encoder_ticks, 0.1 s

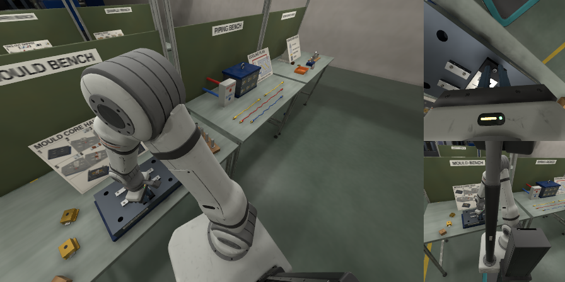R joints -40 20 132 -1 28 161, 353 245 82, 1 0 -100, -86 51 -1, 17. Torso joints 533. Base. Head -29 47. Camera -6 111 714, 60 -33 -73, -48 -88 0
1592,2279,3548,2042,2362,3882,17,533,0,0,2048,1722,2581

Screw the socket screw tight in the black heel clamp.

1592,2278,3546,2042,2365,3882,23,533,0,0,2048,1722,2583
